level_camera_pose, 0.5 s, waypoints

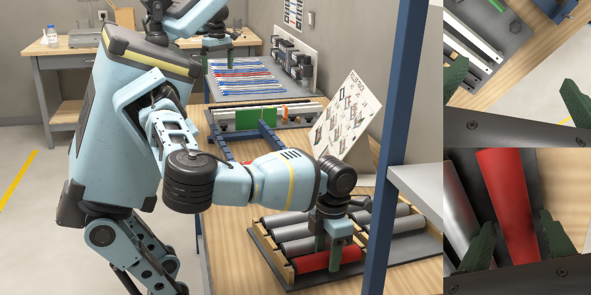R 222 641 818, 0 100 -1, 30 0 -95, 52. L -24 418 1696, 0 100 0, -78 0 -62, 110. Base. Camera 682, -1 41 91, 100 2 0
R556660454500600499530500405052 L494604674500600500422500438110 B500500500

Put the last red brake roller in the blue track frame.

R555660454500600499530500405026
